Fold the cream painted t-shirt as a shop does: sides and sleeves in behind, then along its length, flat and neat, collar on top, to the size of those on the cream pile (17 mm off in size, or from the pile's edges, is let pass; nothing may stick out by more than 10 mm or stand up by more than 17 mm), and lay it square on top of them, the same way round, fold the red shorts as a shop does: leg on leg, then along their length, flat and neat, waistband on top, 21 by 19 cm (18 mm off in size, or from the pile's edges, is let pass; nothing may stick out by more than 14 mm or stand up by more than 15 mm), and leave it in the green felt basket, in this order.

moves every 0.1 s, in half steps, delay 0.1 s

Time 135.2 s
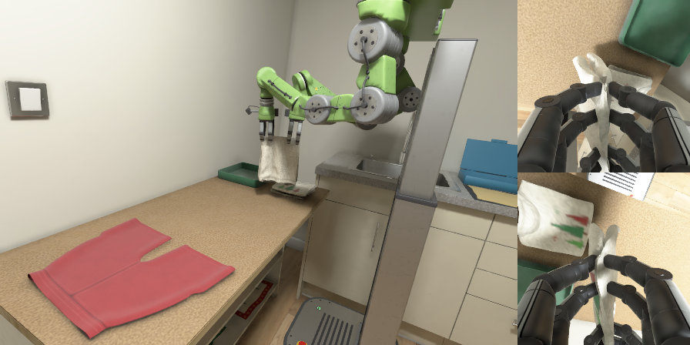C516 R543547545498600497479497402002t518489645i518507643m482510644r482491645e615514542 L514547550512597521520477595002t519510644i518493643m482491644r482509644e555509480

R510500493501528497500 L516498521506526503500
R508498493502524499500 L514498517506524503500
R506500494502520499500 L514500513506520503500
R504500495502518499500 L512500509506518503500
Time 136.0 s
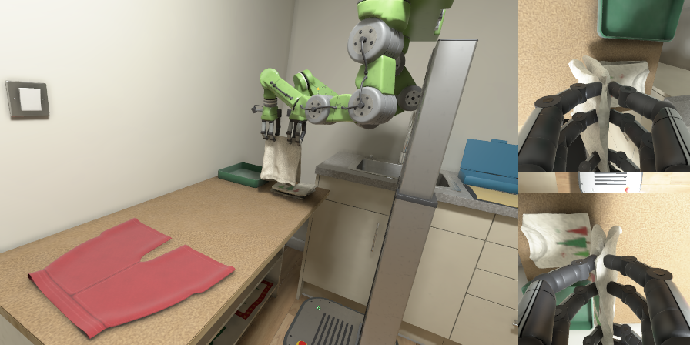C516 R545548543500600500455500411002t518489645i518507643m482510644r482491645e616513541 L519547556513596524543472586002t519510644i518493643m482491644r482509644e555509482

L502498499
L502500499500502500500
hold
L502498499
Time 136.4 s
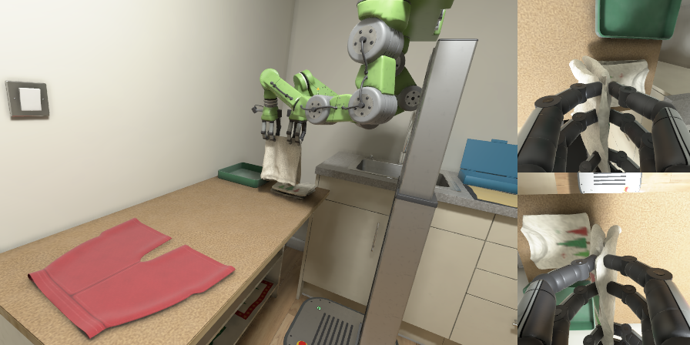C516 R544548543500600500454499411002t518489645i518507643m482510644r482491645e616513541 L519547556514596524544472585002t519510644i518493643m482491644r482509644e555509482

hold
hold
R503498496 L501498497
hold
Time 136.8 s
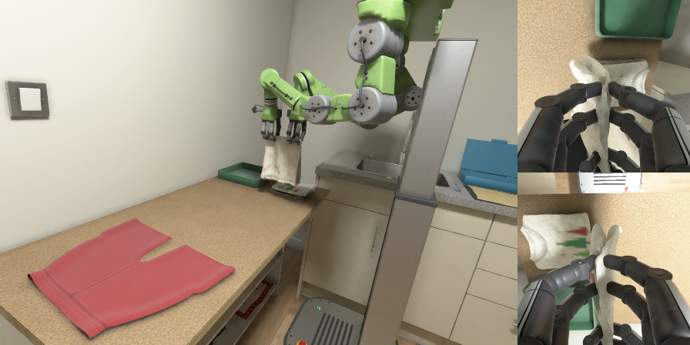C516 R544548543500600500454499411002t518489645i518507643m482510644r482491645e616513541 L519547556514596524544472585002t519510644i518493643m482491644r482509644e555509482

R503500496 L501498497
L501498497
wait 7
B499497500
B497488500
